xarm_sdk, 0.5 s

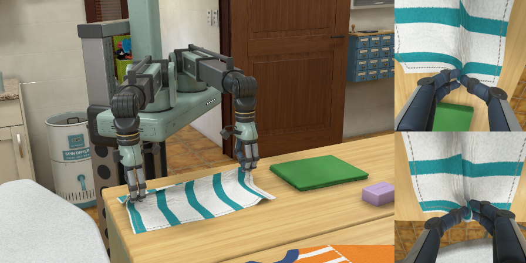R 247 -654 898, 0 0 -100, 75 -66 0, 0, tips 0 7 141, 12 24 146, -12 24 146. L 475 -381 899, 1 -3 -100, -75 66 -3, 0, tips 0 7 141, 12 -7 145, -12 -6 144. Camera 853 -1560 1404, -39 87 -30, 92 40 -4
right.set_servo_cartesian([246.6, -653.8, 898.1, -180.0, -0.2, 48.6])
right.set_gripper_position(0)
right.move_thumb(0.0, 6.8, 140.9)
right.move_index(11.5, 23.7, 145.8)
right.move_middle(-11.5, 23.8, 145.7)
left.set_servo_cartesian([475.1, -381.5, 898.6, -178.5, -0.9, -131.6])
left.set_gripper_position(0)
left.move_thumb(0.0, 7.4, 141.4)
left.move_index(11.5, -6.5, 144.6)
left.move_middle(-11.5, -6.3, 144.4)

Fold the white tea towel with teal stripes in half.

right.set_servo_cartesian([247.2, -656.4, 1005.0, -179.9, -0.2, 49.0])
right.move_thumb(0.0, 19.4, 132.2)
right.move_index(11.5, 9.3, 141.5)
right.move_middle(-11.5, 8.8, 140.7)
left.set_servo_cartesian([477.7, -381.5, 1005.1, -175.9, -1.3, -130.9])
left.move_thumb(0.0, -6.6, 134.4)
left.move_index(11.5, 6.2, 139.1)
left.move_middle(-11.5, 6.9, 138.3)
